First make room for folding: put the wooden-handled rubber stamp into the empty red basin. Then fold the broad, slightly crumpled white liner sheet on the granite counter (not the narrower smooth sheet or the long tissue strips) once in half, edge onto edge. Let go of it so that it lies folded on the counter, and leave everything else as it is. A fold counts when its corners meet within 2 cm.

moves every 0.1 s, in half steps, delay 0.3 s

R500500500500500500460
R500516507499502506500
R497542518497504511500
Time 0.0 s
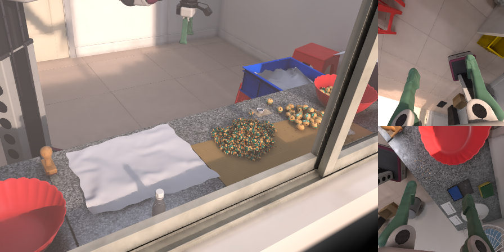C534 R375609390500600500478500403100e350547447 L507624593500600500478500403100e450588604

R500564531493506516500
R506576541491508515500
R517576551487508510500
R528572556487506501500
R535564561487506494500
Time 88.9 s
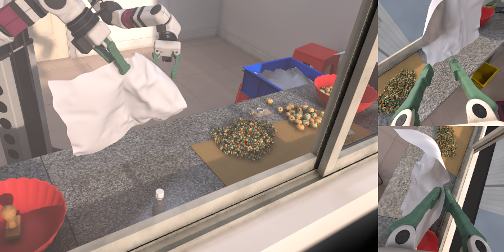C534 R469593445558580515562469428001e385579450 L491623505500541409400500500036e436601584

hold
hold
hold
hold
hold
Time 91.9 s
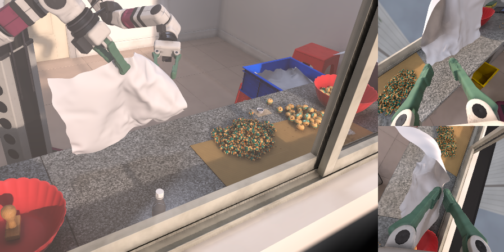C534 R469593445558580515562469428001e385579450 L491623505500541409400500500036e436601584

hold
hold
hold
hold
hold
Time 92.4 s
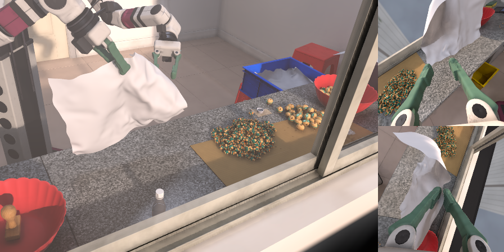C534 R469593445558580515562469428001e385579450 L491623504500541409400500500036e436601584

hold
hold
hold
hold
hold
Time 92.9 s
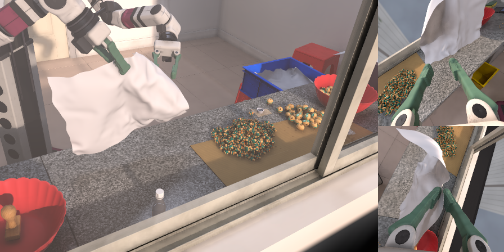C534 R469593445558580515562469428001e385579450 L491623504500541409400500500036e436601584

hold
hold
hold
hold
hold
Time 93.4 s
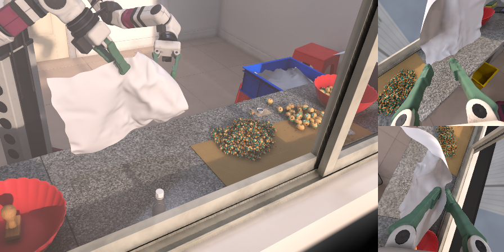C534 R469593445558580515562469428001e385579450 L491623505500541409400500500036e436601584

hold
hold
hold
hold
hold
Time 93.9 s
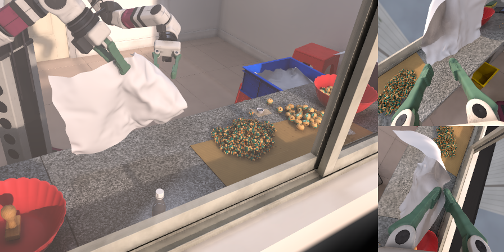C534 R469593445558580515562469428001e385579450 L491623505500541409400500500036e436601584

hold
hold
hold
hold
hold
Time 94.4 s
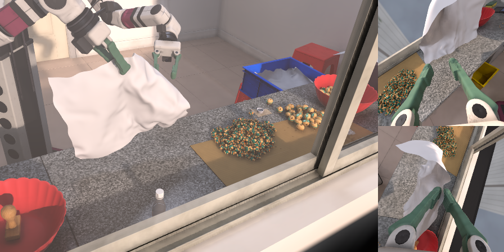C534 R469593445558580515562469428001e385579450 L491623504500541409400500500036e436601584

hold
hold
hold
hold
hold
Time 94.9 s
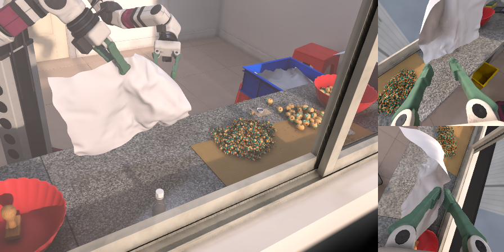C534 R469593445558580515562469428001e385579450 L491623504500541409400500500036e436601584

hold
hold
hold
hold
hold
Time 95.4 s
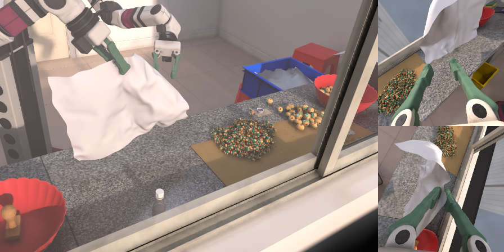C534 R469593445558580515562469428001e385579450 L491623505500541409400500500036e436601584

hold
hold
hold
hold
hold
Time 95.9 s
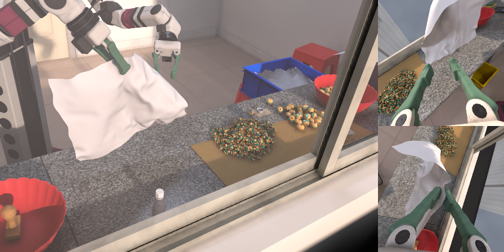C534 R469593445558580515562469428001e385579450 L491623505500541409400500500036e436601584

hold
hold
hold
hold
hold
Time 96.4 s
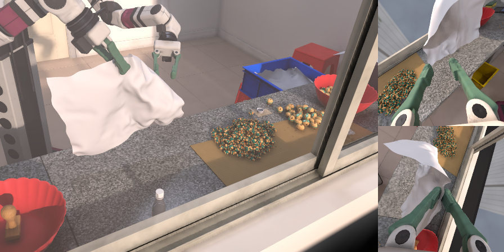C534 R469593445558580515562469428001e385579450 L491623505500541409400500500036e436601584

hold
hold
hold
hold
hold
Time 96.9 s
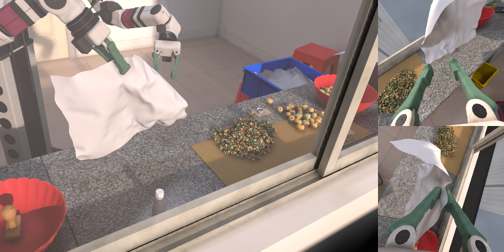C534 R469593445558580515562469428001e385579450 L491623505500541409400500500036e436601584

hold
hold
hold
hold
hold
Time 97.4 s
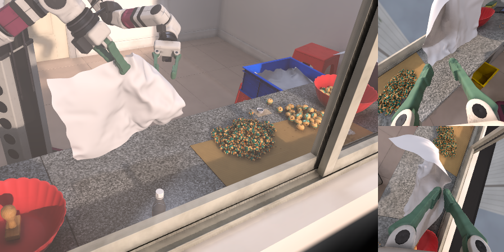C534 R469592445558580515562469428001e385579450 L491623505500541409400500500036e436601584

hold
hold
hold
hold
hold
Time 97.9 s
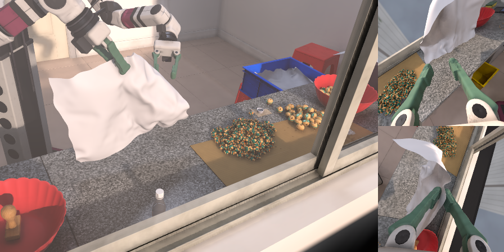C534 R469593445558580515562469428001e385579450 L491623505500541409400500500036e436601584

hold
hold
hold
hold
hold
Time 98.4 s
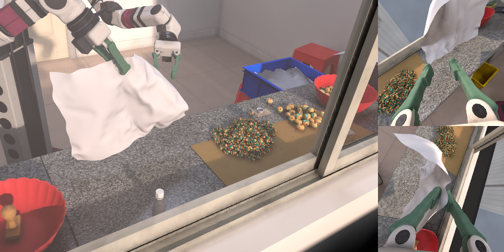C534 R469592445558580515562469428001e385579450 L491623504500541409400500500036e436601584

hold
hold
hold
hold
hold
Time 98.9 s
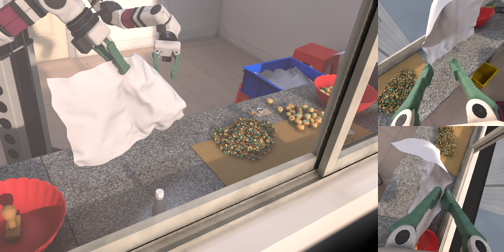C534 R470593445558580515562469428001e385579450 L491623504500541409400500500036e436601584

hold
hold
hold
hold
hold
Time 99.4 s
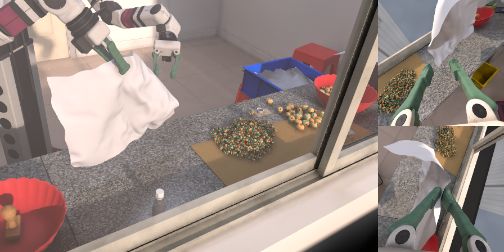C534 R469593445558580515562469428001e385579450 L491623505500541409400500500036e436601584

hold
hold
hold
hold
hold
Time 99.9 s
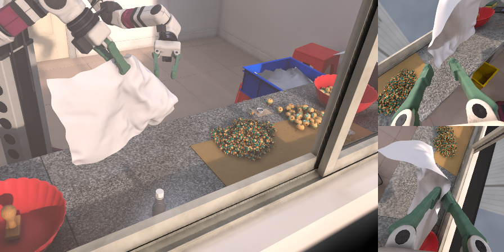C534 R469593445558580515562469428001e385579450 L491623505500541409400500500036e436601584

hold
hold
hold
hold
hold
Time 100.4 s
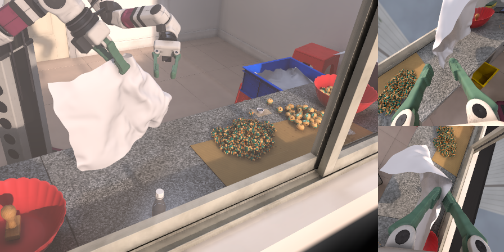C534 R469592445558580515562469428001e385579450 L491623505500541409400500500036e436601584

hold
hold
hold
hold
hold
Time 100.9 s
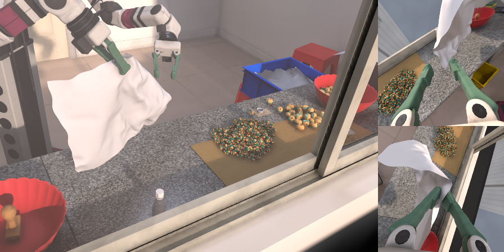C534 R469593445558580515562469428001e385579450 L491623504500541409400500500036e436601584

hold
hold
hold
hold
hold
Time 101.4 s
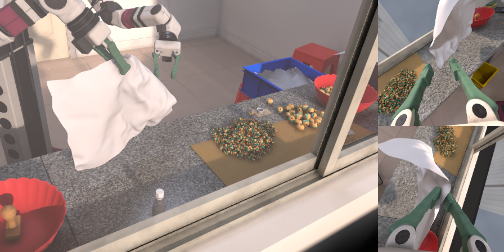C534 R469593445558580515562469428001e385579450 L491623505500541409400500500036e436601584

hold
hold
hold
hold
hold
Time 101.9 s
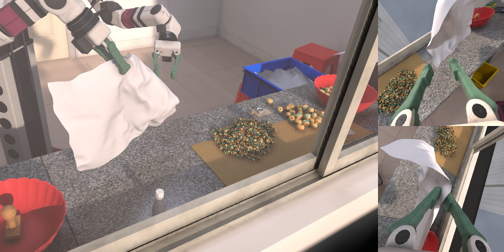C534 R469593445558580515562469428001e385579450 L491623505500541409400500500036e436601584

hold
hold
hold
hold
hold
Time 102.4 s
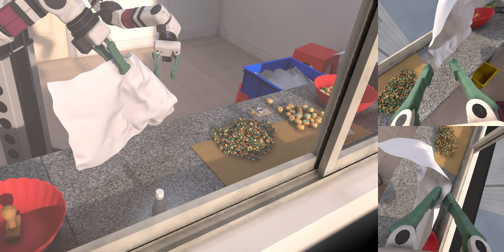C534 R469593445558580515562469428001e385579450 L491623505500541409400500500036e436601584

hold
hold
hold
hold
hold
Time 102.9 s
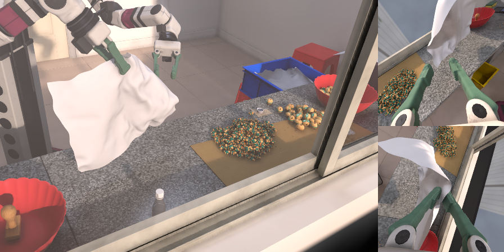C534 R469593445558580515562469428001e385579450 L491623505500541409400500500036e436601584

hold
hold
hold
hold
hold
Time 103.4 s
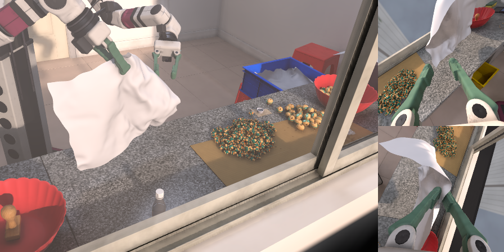C534 R469593445558580515562469428001e385579450 L491623505500541409400500500036e436601584

hold
hold
hold
hold
hold
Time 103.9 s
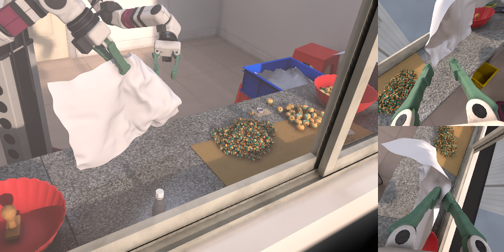C534 R469593445558580515562469428001e385579450 L491623505500541409400500500036e436601584

hold
hold
hold
hold
hold
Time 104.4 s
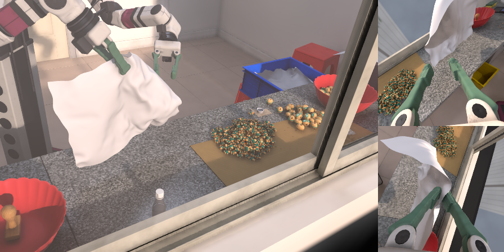C534 R469593445558580515562469428001e385579450 L491623504500541409400500500036e436601584

hold
hold
hold
hold
hold
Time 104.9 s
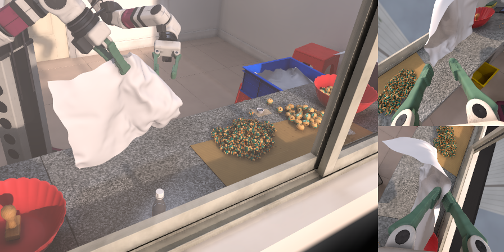C534 R469593445558580515562469428001e385579450 L491623504500541409400500500036e436601584

hold
hold
hold
hold
hold
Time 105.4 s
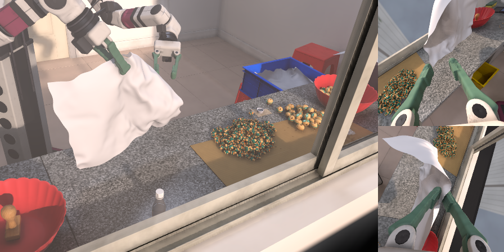C534 R469593445558580515562469428001e385579450 L491623504500541409400500500036e436601584

hold
hold
hold
hold
hold
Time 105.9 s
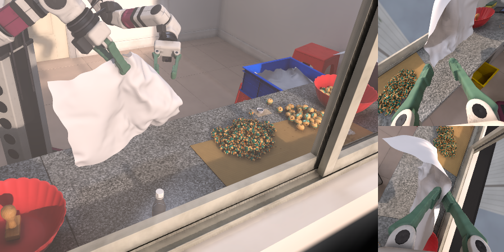C534 R469593445558580515562469428001e385579450 L491623504500541409400500500036e436601584

hold
hold
hold
hold
hold
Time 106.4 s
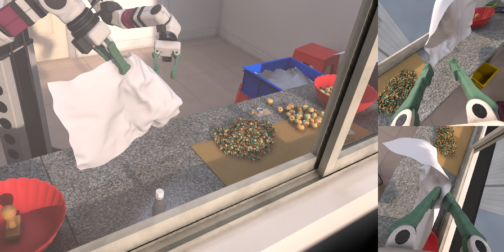C534 R469593445558580515562469428001e385579450 L491623504500541409400500500036e436601584

hold
hold
hold
hold
hold
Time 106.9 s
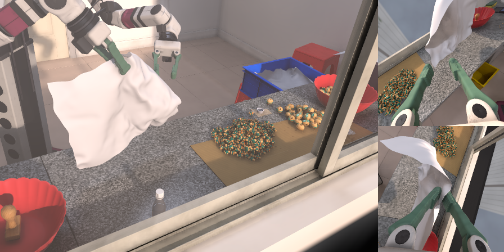C534 R469593445558580515562469428001e385579450 L491623504500541409400500500036e436601584

hold
hold
hold
hold
hold
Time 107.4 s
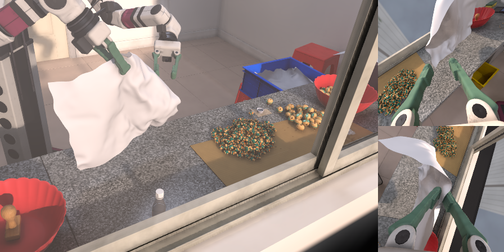C534 R469593445558580515562469428001e385579450 L491623504500541409400500500036e436601584

hold
hold
hold
hold
hold
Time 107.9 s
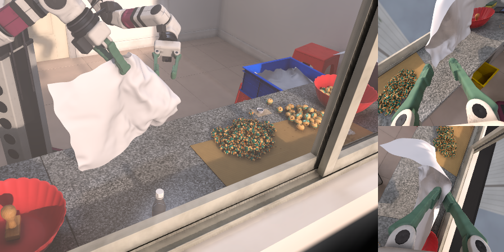C534 R469593445558580515562469428001e385579450 L491623504500541409400500500036e436601584

hold
hold
hold
hold
hold
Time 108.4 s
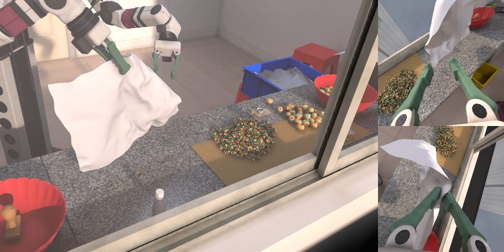C534 R469593445558580515562469428001e385579450 L491623504500541409400500500036e436601584

hold
hold
hold
hold
hold
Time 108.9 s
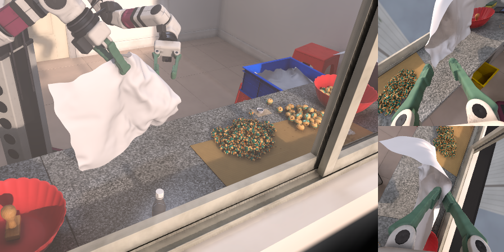C534 R469593445558580515562469428001e385579450 L491623504500541409400500500036e436601584

hold
hold
hold
hold
hold
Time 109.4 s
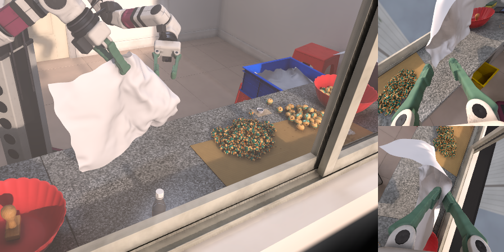C534 R469593445558580515562469428001e385579450 L491623504500541409400500500036e436601584

hold
hold
hold
hold
hold
